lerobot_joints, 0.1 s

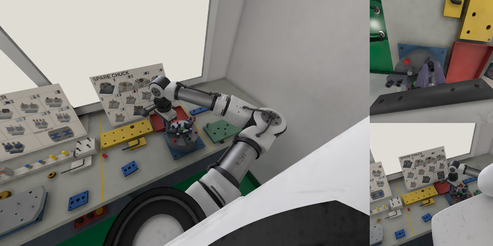R joints 78 94 -84 119 96 -94 -67, 641 -127 977, 0 0 -100, 95 33 0, 15. Torso joints 666. Base. Head -26 49. Camera 240 -34 1455, 60 -29 -75, -44 -90 0
{"j1.pos": 77.6, "j2.pos": 93.7, "j3.pos": -83.6, "j4.pos": 119.4, "j5.pos": 96.4, "j6.pos": -93.6, "j7.pos": -66.9, "grip.pos": 14, "t1.pos": 665.9, "forward.pos": 0.0, "left.pos": 0.0, "turn_left.pos": 0.0, "pan.pos": -25.8, "tilt.pos": 48.6}

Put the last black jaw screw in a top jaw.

{"j1.pos": 77.6, "j2.pos": 93.6, "j3.pos": -84.3, "j4.pos": 119.4, "j5.pos": 96.0, "j6.pos": -93.1, "j7.pos": -57.7, "grip.pos": 0, "t1.pos": 668.5, "forward.pos": -0.1, "left.pos": 0.0, "turn_left.pos": 0.0, "pan.pos": -25.8, "tilt.pos": 48.6}
